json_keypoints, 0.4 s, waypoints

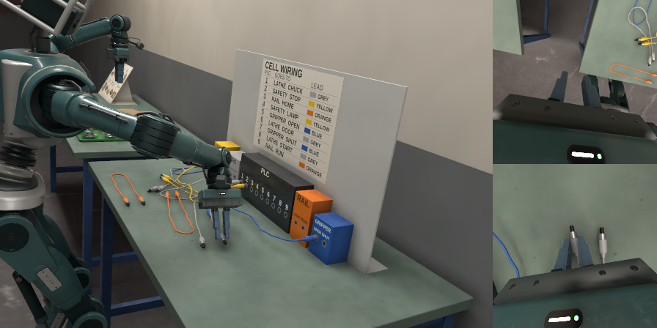R 420 -449 30, -8 -50 -86, -99 16 0, 13. L 328 359 314, 0 0 -100, 0 -100 0, 28. Base. Camera -97 -1420 572, 48 83 -29, 88 -47 11
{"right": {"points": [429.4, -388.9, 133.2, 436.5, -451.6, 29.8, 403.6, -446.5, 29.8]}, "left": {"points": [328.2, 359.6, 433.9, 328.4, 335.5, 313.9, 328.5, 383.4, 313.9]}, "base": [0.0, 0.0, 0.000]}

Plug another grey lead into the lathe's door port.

{"right": {"points": [421.9, -355.0, 213.4, 439.5, -414.1, 110.0, 419.6, -416.6, 110.0]}, "left": {"points": [328.0, 359.8, 434.2, 327.9, 335.9, 314.2, 327.9, 383.7, 314.2]}, "base": [-0.3, 0.1, 0.000]}
